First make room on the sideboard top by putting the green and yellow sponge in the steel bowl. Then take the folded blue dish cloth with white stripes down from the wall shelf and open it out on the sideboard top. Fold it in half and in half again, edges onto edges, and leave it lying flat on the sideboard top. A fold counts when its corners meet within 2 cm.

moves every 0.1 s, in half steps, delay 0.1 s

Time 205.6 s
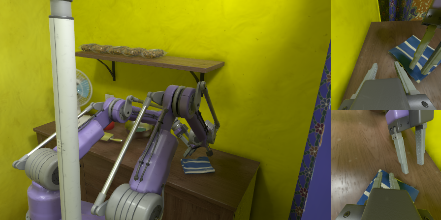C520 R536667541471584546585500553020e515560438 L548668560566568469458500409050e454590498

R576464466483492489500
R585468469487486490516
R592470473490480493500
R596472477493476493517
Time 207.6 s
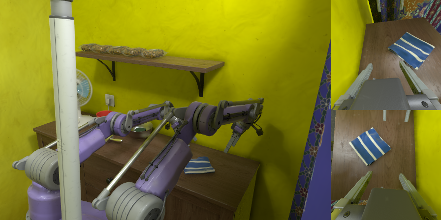C520 R584651528473594520561501579080e533575438 L543663566560568459444500417080e453609503

hold
L483482494501496504500
L466464486504494507500
L456454479506492508500
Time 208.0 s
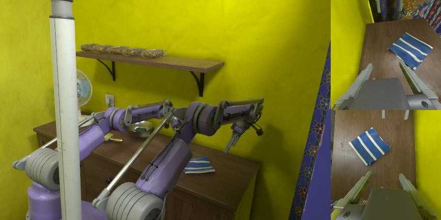C520 R584650528473594520561501579080e533575438 L540660565559570461446500416080e451595501

L455450478507490510500
L452448478507490513500
L450446479507490513500
L460458483504492510500
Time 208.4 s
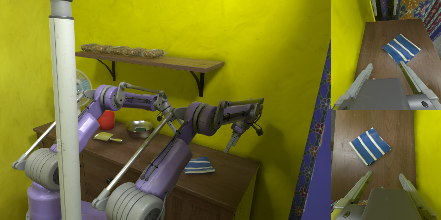C520 R584651528473594520561501579080e533575438 L529648560556577470452500412080e445571492

L480482492
L497498500
hold
hold
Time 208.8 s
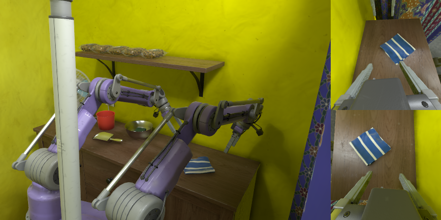C520 R584651528473594520561501579080e533575438 L527646559555578471454500411080e444568490

hold
hold
L500500500
hold
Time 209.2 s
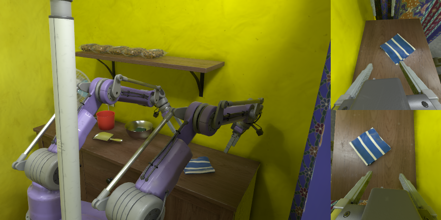C520 R584650528473594520561501579080e533575438 L527646559555578471454500411080e444568490

hold
hold
hold
hold
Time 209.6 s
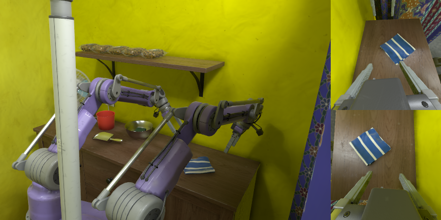C520 R584650528473594520561501579080e533575438 L527646559555578471454500411080e444568490

hold
hold
hold
hold
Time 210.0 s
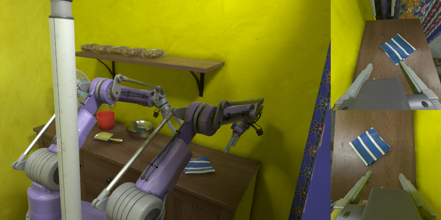C520 R584650528473594520561501579080e533575438 L527646559555578471454500411080e444568490

done
